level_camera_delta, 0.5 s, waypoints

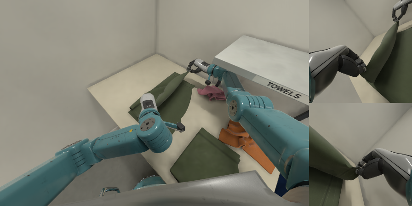R 234 447 625, -38 79 48, -49 -61 62, 0, tips 15 45 122, 21 56 126, 3 51 124. L -27 391 277, -10 92 39, 21 40 -89, 0, tips 16 -41 123, 21 -52 125, 7 -50 124. Base. Head -8 52. Camera 556, 0 79 61, 100 0 0

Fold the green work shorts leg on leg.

R513525482498502496500t504532482i498474487m502490495 L525536476479506505500t504466481i498526486m498509495 B500500500
